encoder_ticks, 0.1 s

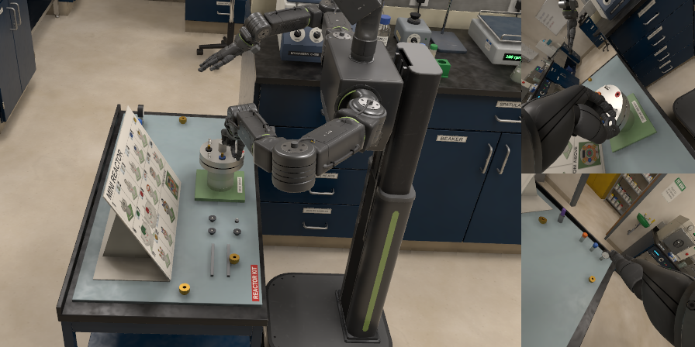R joints 92 99 -93 133 66 -60 39, 408 -370 208, 0 -1 -100, 100 1 0, 23, tips 46 87 62, 23 120 82, 4 126 89, -15 122 82, -33 103 72. L joints 97 55 -104 131 93 -45 -8, 372 77 186, 0 0 -100, -15 99 0, 12, tips 13 -27 104, 20 -51 105, 4 -53 105, -9 -36 47, -18 -35 43. Torso joints 730. Base. Camera 452 1534 1146, -8 -82 -57, -100 4 8
3098,3177,989,3558,2801,1370,2496,23,46,87,62,23,120,82,4,126,89,-15,122,82,-33,103,72,3151,2676,870,3539,3101,1537,1957,12,13,-27,104,20,-51,105,4,-53,105,-9,-36,47,-18,-35,43,730,0,0,2048

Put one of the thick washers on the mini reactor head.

3098,3178,990,3559,2802,1370,2496,23,46,87,62,23,120,82,4,129,85,-15,122,82,-34,102,72,3126,2588,886,3485,3140,1540,1888,0,14,-46,97,19,-44,102,4,-43,101,-9,-36,46,-18,-34,44,730,0,0,2048
